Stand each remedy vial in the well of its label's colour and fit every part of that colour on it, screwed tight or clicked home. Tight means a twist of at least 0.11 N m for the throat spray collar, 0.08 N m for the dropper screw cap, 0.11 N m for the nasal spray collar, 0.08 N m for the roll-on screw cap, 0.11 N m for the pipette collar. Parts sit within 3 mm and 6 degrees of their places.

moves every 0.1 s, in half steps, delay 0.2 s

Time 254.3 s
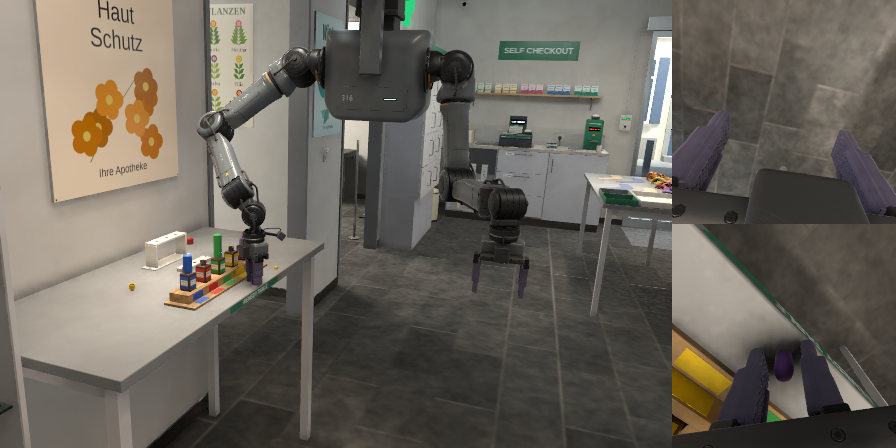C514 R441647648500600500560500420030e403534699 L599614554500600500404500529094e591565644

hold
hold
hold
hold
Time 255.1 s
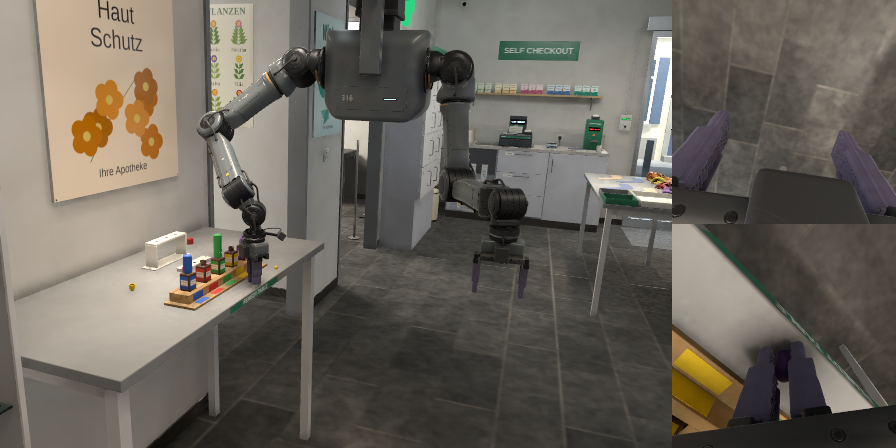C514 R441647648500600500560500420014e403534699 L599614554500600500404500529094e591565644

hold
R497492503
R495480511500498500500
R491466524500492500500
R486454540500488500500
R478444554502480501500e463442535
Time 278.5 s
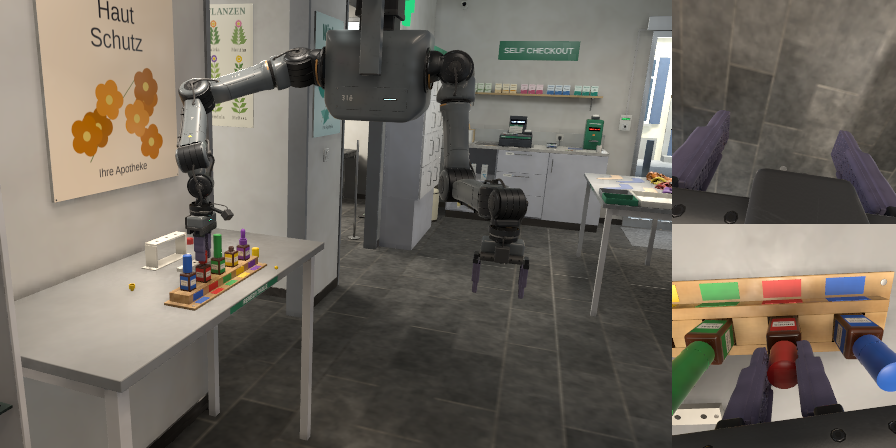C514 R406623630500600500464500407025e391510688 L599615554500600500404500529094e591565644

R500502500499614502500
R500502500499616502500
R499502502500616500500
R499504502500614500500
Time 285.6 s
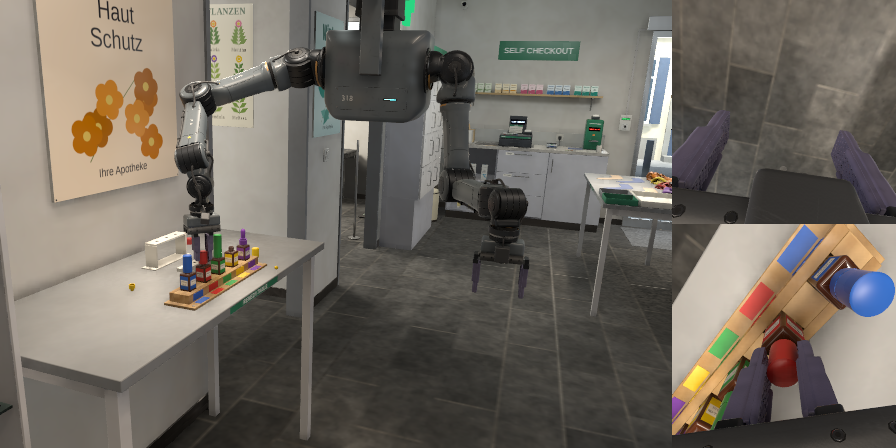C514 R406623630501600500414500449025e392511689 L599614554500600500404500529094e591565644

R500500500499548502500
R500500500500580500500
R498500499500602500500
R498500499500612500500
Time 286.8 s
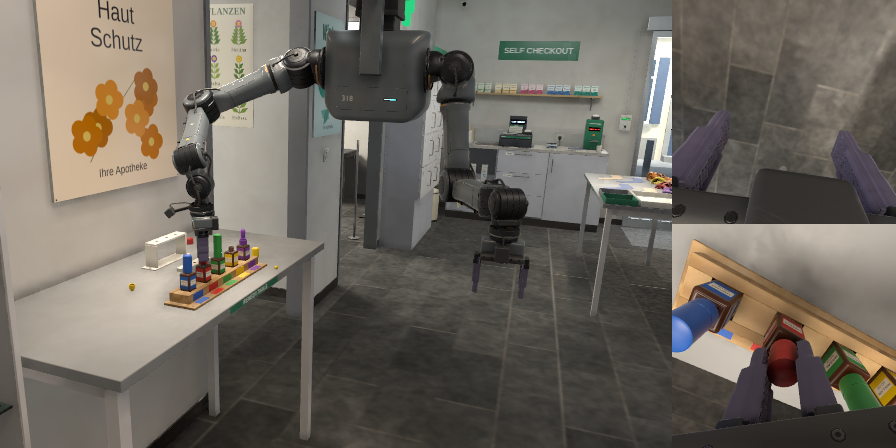C514 R406623630501600501479500598025e394518693 L599614554500600500404500529094e591565644

R498500499500616500500
R498500499499616502500
R498500499499618502500
R498500499500616500500
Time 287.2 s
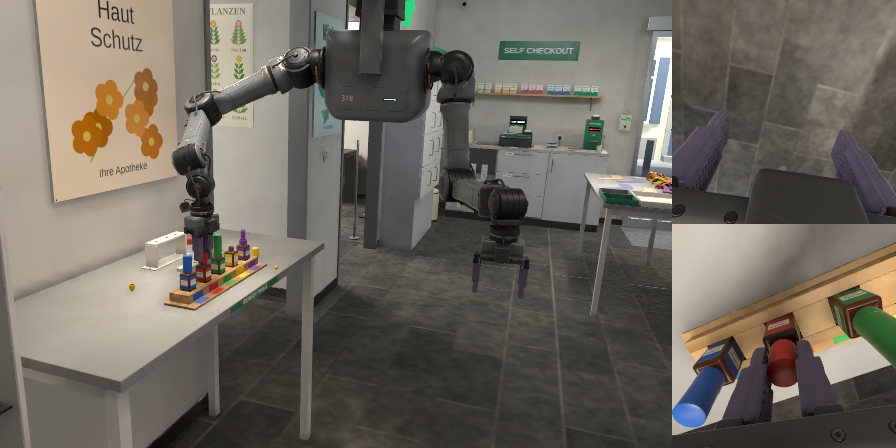C514 R406623630501600500562500578025e395520694 L599614554500600500404500529094e591565644

R498500499500616500500
R500500500499616502500
R500500500499616502500e505510504
R498500499500618500500
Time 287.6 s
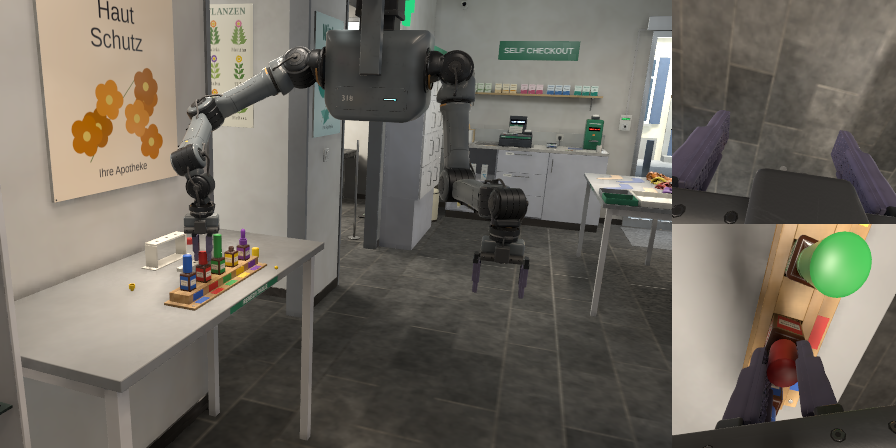C514 R406623630500600500599500490025e396524696 L599614554500600500404500529094e591565644

R498500499500618500500
R500500500500612500500
R500500500500600500500
R498500499500578500500
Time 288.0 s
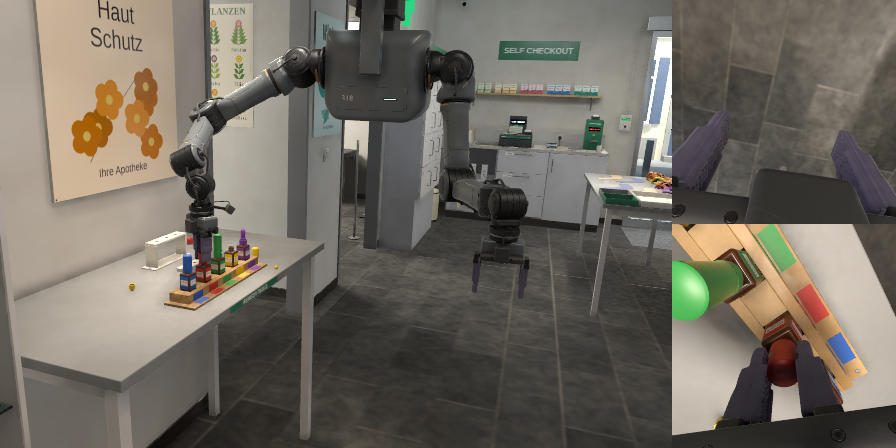C514 R406624630500600500555500416025e398527698 L599614554500600500404500529094e591565644

R500500500499540502500
hold
hold
R498500499500500500514
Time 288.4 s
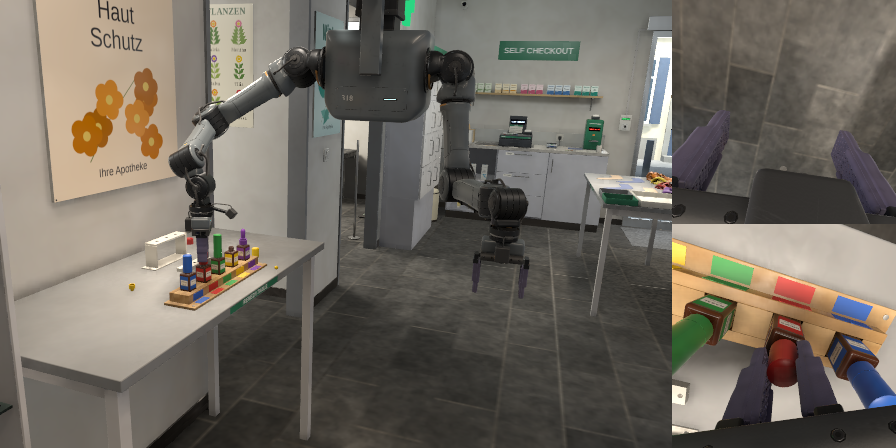C514 R406624630500600500512500401025e399529699 L599614554500600500404500529094e591565644

R498500499500500500508
hold
hold
hold
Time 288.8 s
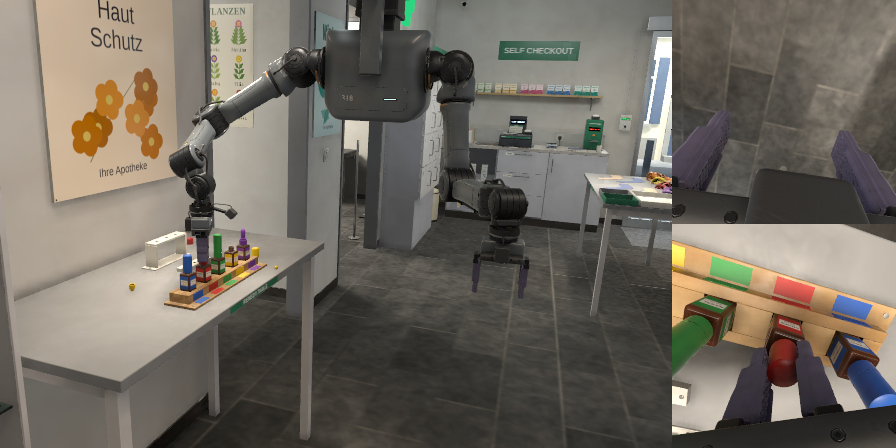C514 R406624630500600500512500401025e399529698 L599614554500600500404500529094e591565644

hold
R502500501500498500500
R500500500500470500500
R500500500500434500500
R500498500500408500500
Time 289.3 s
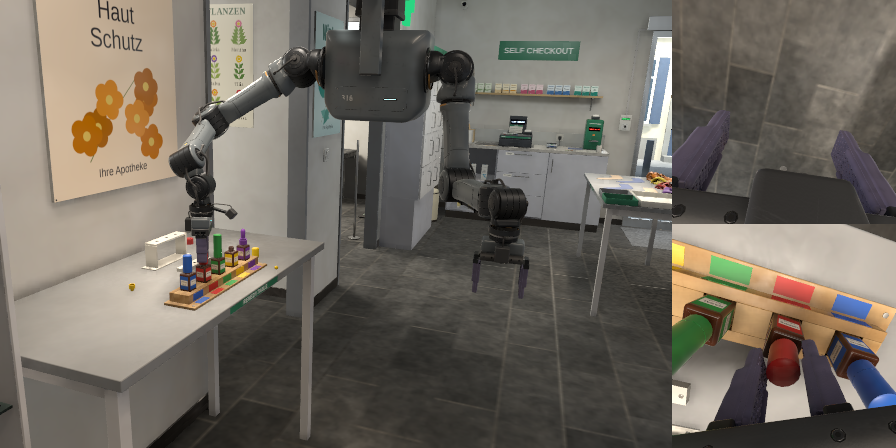C514 R406624630500600500512500401033e399529698 L599614554500600500404500529094e591565644

R500498500502392501500
R500500500502384501500e489480488
R500500500500384500500
R500500500500384500500
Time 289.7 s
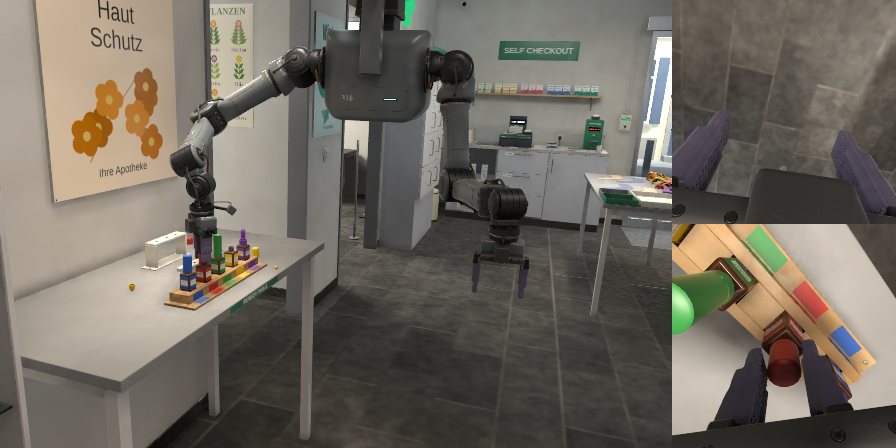C514 R406623630500600500577500437033e397525696 L599615554500600500404500529094e591565644

R500500500500384500500
R500500500501384498500
R499500502500384500500
R500500500500384500500
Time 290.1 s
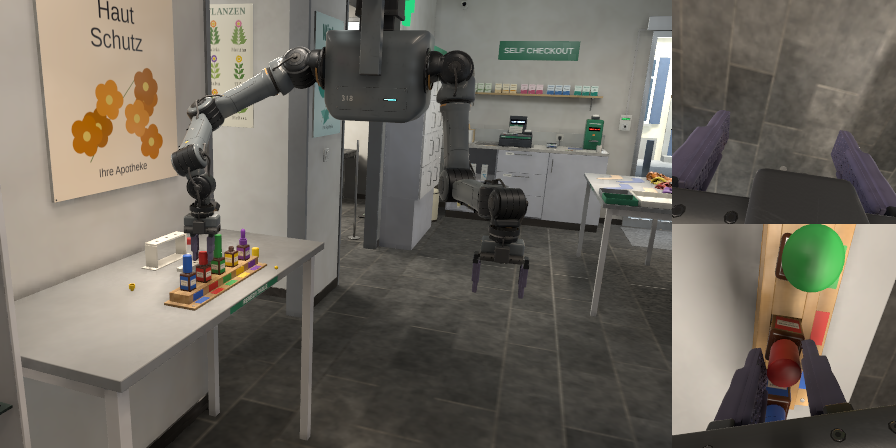C514 R406624630500600500600500509033e396523695 L599614554500600500404500529094e591565644

R500500500500384500500
R498500499500384500500
R500500500500384500500
R500500500500384500500e495482490
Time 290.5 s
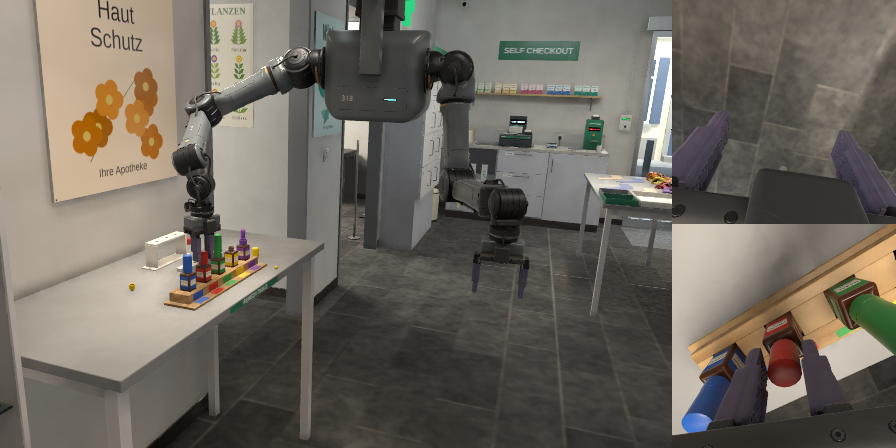C514 R406624630500600500546500589033e394520694 L599614554500600500404500529094e591565644

R500500500500384500500
R500500500500384500500
R502500501500382500500
R500498500500384500500
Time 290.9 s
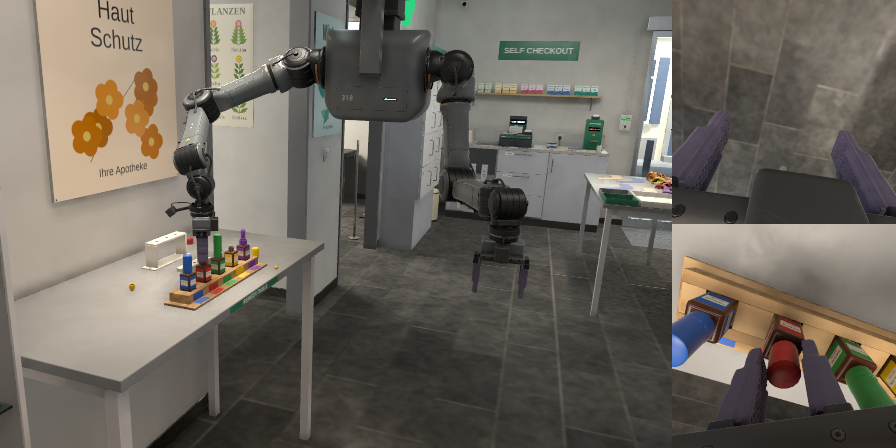C514 R406624630500600500471500596033e393517692 L599614554500600500404500529094e591565644

R500500500500384500500
R500500500500384500500
R500500500500384500500
R500500500500394500500
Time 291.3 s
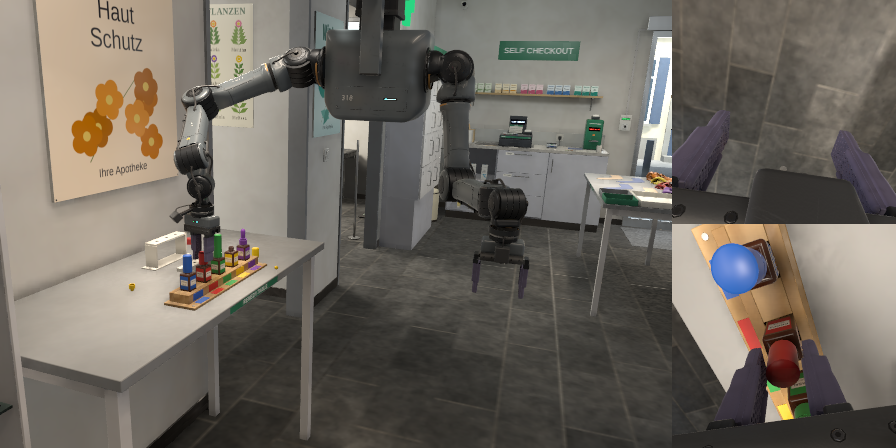C514 R406624630500600500407500537033e393515691 L599614554500600500404500529094e591565644

R500500500501408498467
R500500500500442500500
R500500500500478500500
hold
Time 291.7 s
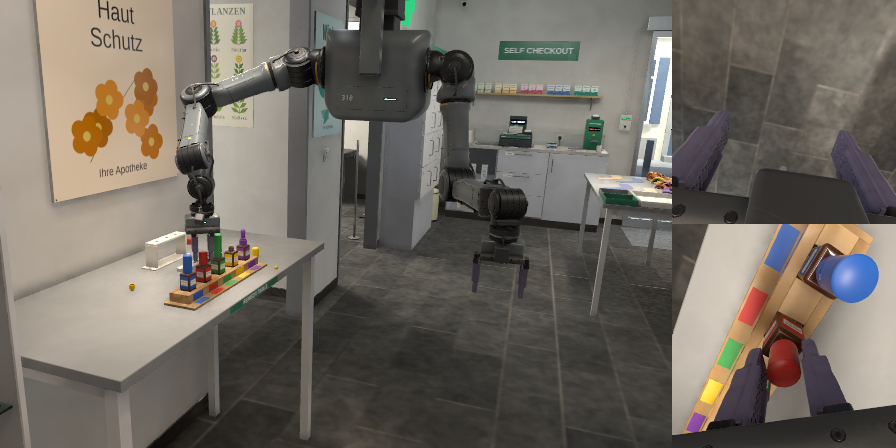C514 R406624630500600500409500459033e392512689 L599614554500600500404500529094e591565644

R498500499500502500500
R500500500500530500500
R500500500500568500500
R500500500500594500500e501506504
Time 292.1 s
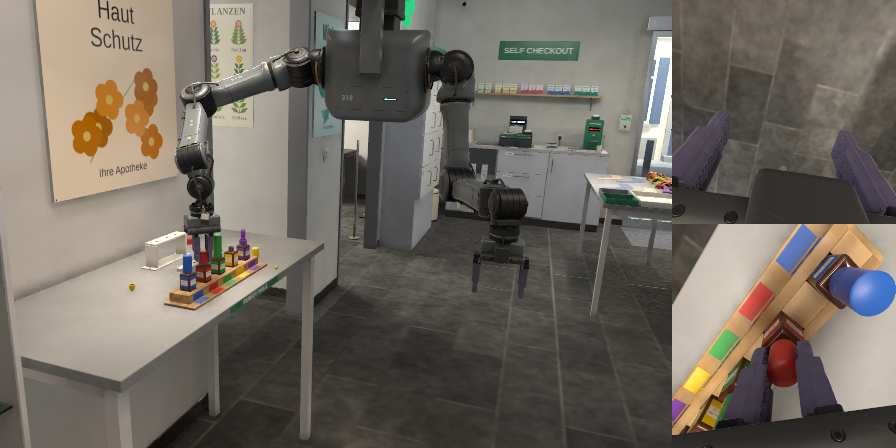C514 R406624630500600500411500453025e392513689 L599614554500600500404500529094e591565644

R500500500500608500500
R500500500500614500500
R500500500500616500500
R501500498500618500500
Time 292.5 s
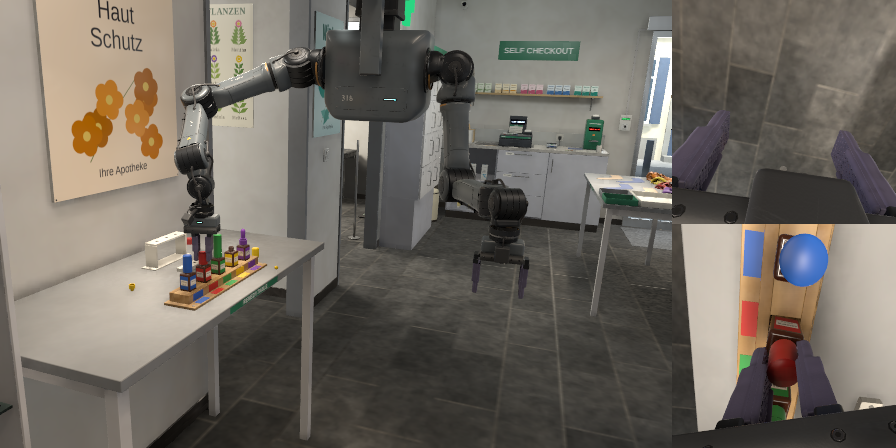C514 R406624630500600500401500514025e392514690 L599615554500600500404500529094e591565644

R499500498500618500500
R499500498499616502500
R500500500499616502500e503508505
R498500499500616500500
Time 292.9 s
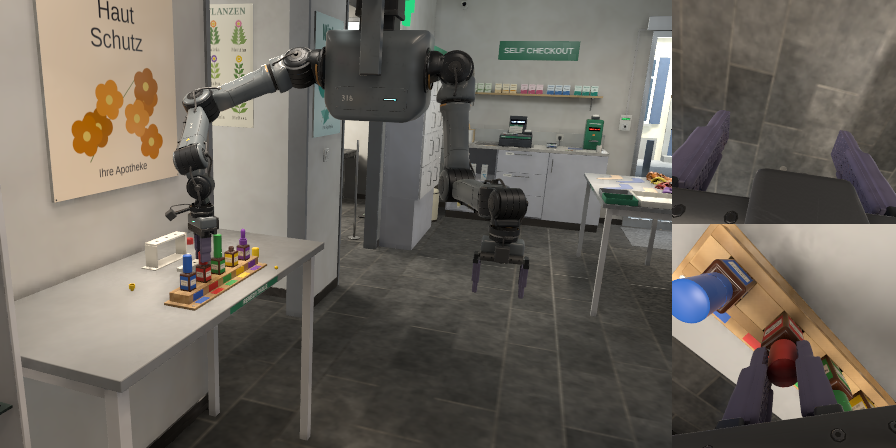C514 R406624630501600500449500586025e393517692 L599614554500600500404500529094e591565644

R498500499500618500500
R498500499499616502500
R498500499499616502500
R498500499500618500500
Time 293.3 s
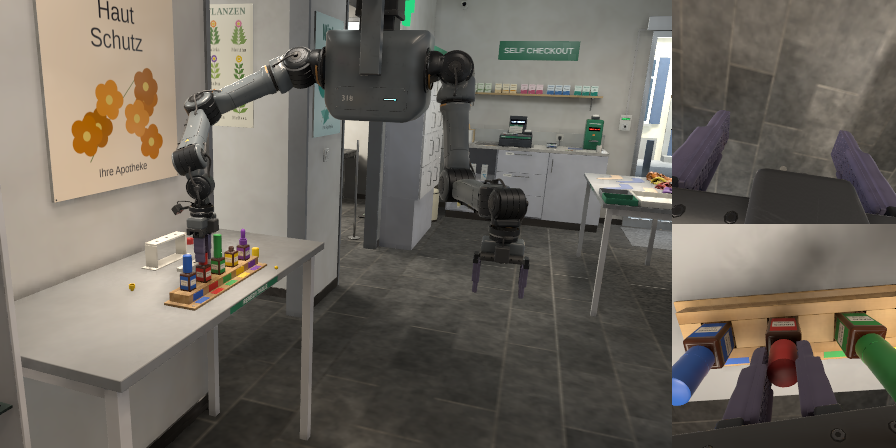C514 R407624630500600500545500589025e395520694 L599614554500600500404500529094e591565644

R498500499500616500500
R498500499499616502500e505510506
R500500500501616502500
R498498499500616500500
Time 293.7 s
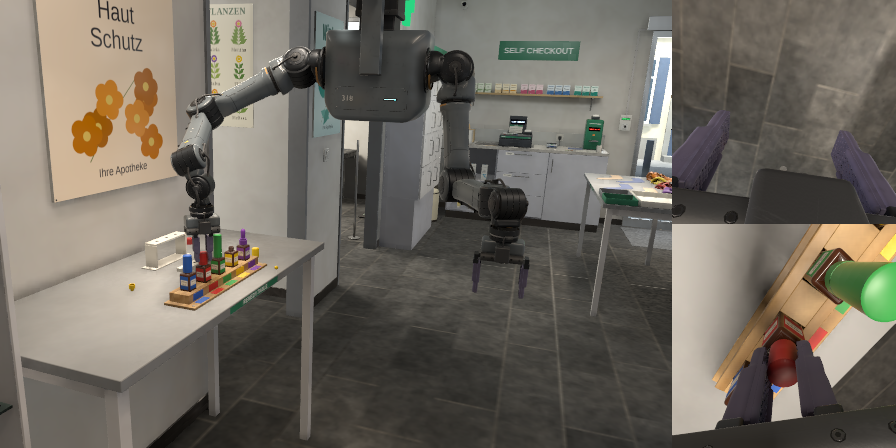C514 R406624630501600500598499521025e396523696 L599614554500600500404500529094e591565644

R498500499500618500500
R500500500499616502500
R500500500501614502500
R499500502500606500500
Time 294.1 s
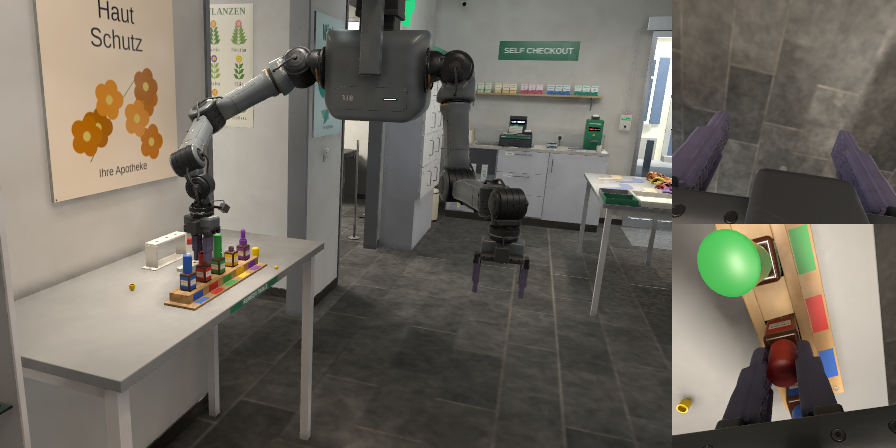C514 R406624630501600500578500437025e398527697 L599615554500600500404500529094e591565644

R498500501500594500500e503506505
R500500500500560500500
R500498500
hold
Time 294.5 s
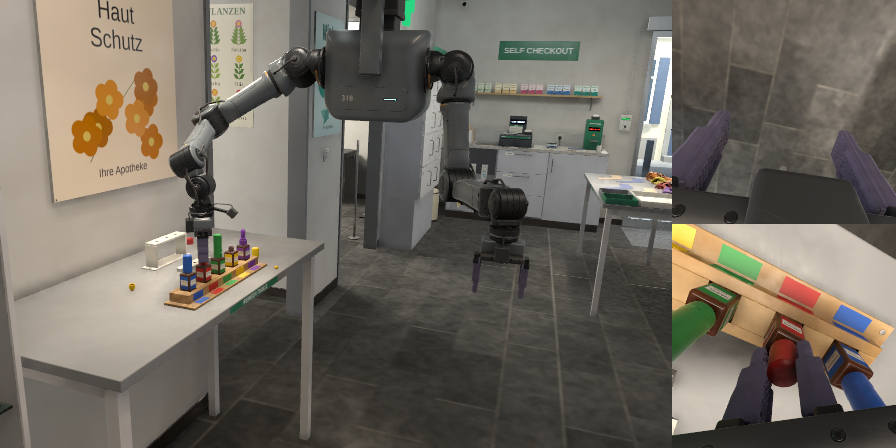C514 R406624630500600500520500402025e399528698 L599614554500600500404500529094e591565644

R500500500500500500500
R500500500500500500515
R500500500500500500508
hold
hold
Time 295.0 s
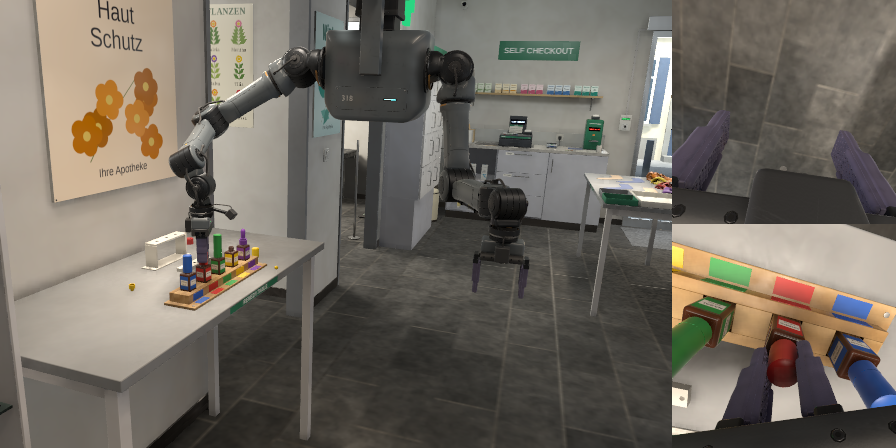C514 R406624630500600500511500401025e399529698 L599614554500600500404500529094e591565644

R500498500500498500500
R500500500500472500500
R500500500500438500500
R500500500500412500500
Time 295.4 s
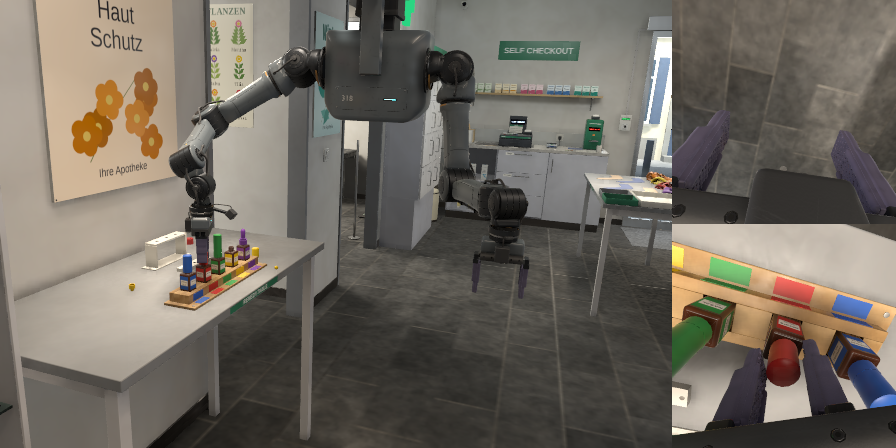C514 R406624630500600500511500401033e399529698 L599614554500600500404500529094e591565644

R500500500500398500500
R498500499500392500500
R500500500500390500500
R500498500500390500500
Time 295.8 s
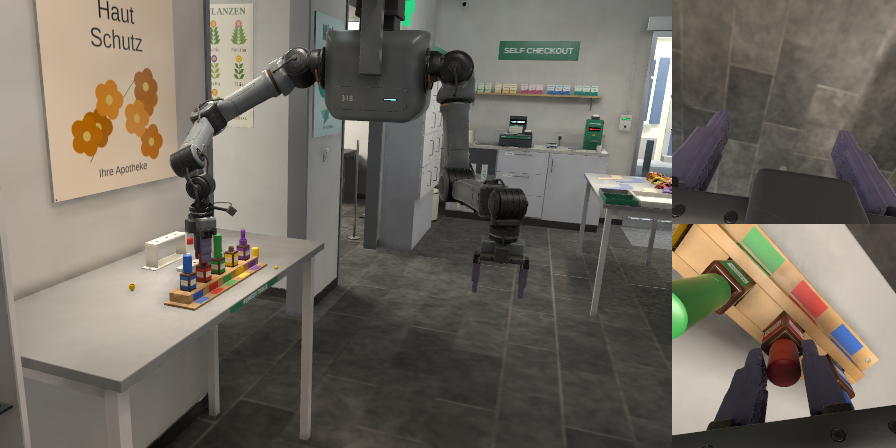C514 R406624630500600500566500425033e398526697 L599614554500600500404500529094e591565644

R500500500500390500500
R500500500500390500500
R500500500500390500500
R500500500500390500500
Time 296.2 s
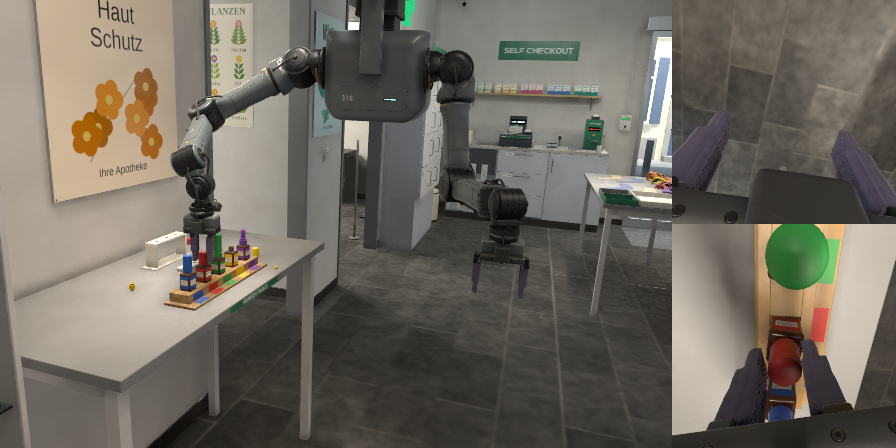C514 R406624630500600500600500500033e396524696 L599614554500600500404500529094e591565644

R500500500500390500500e492482491
R500500500500390500500
R498498499500390500500
R500500500500390500500
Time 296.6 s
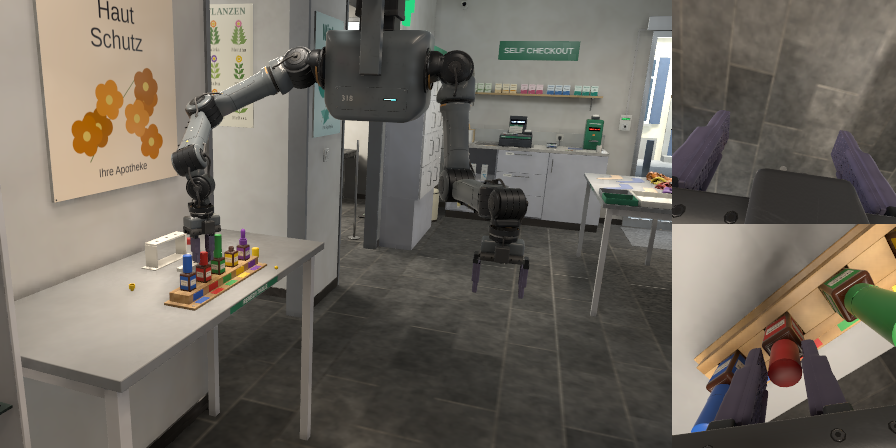C514 R406624630500600500559500581033e394520693 L599615554500600500404500529094e591565644

R500500500500390500500
R499500502500392500500
R500500500500390500500
R500500500500390500500
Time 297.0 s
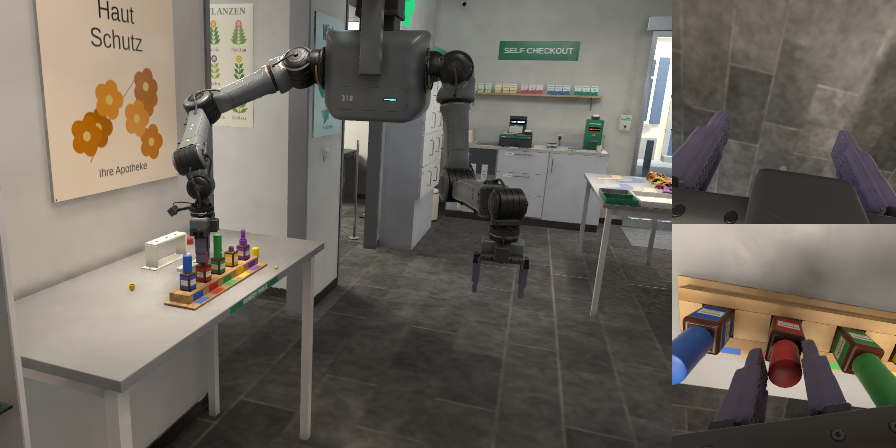C514 R406624630500600500479500598033e394517692 L599614554500600500404500529094e591565644

R502500499500390500500
R500500500500390500500
R500500500501390498500e495482490
R500500500501392498500
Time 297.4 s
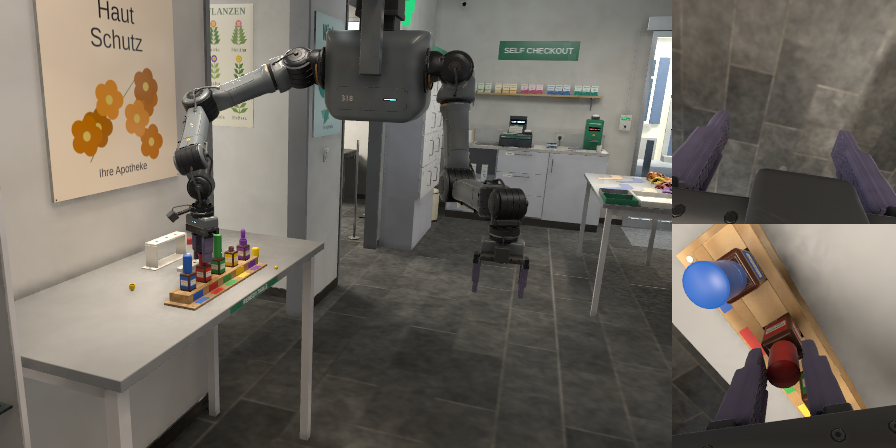C514 R406624630500600500413499549033e393515691 L599614554500600500404500529094e591565644

R500498500500392500500
R500500500500390500500
R500500500500390500500
R500500500500400500500
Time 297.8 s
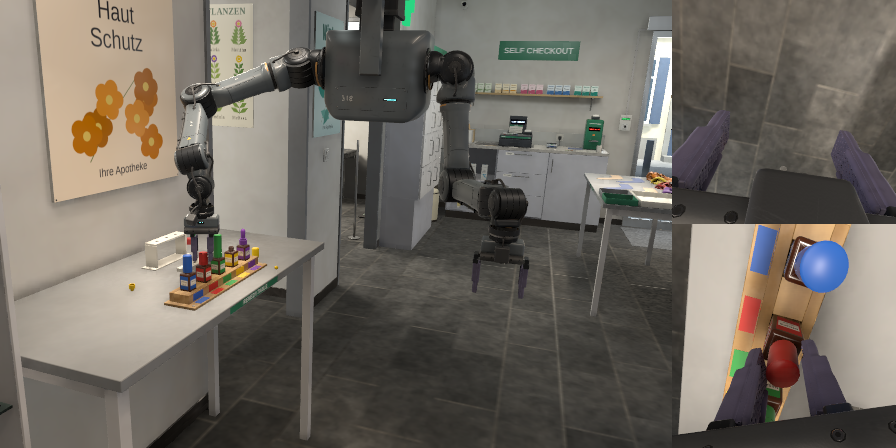C514 R406624630500600500405500468033e392512689 L599614554500600500404500529094e591565644

R500500500500414500494
R500500500501444498500
hold
R500500500500496500500
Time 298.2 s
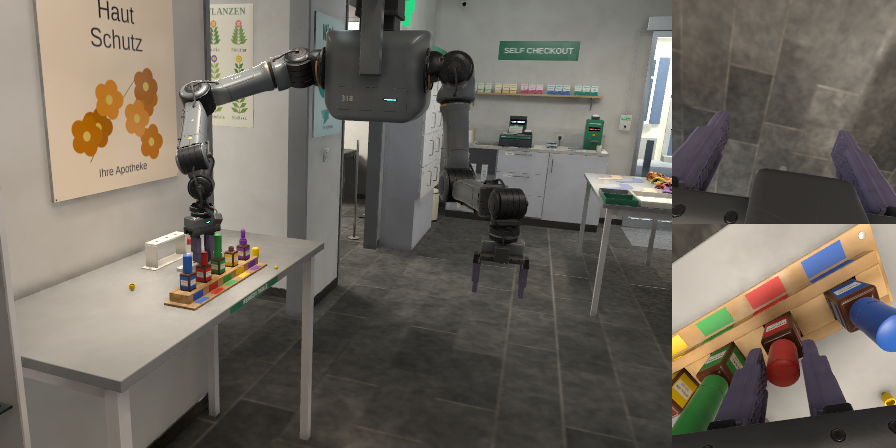C514 R406624630500600500444500417033e392511688 L599614554500600500404500529094e591565644

hold
R499500502500500500494
hold
hold
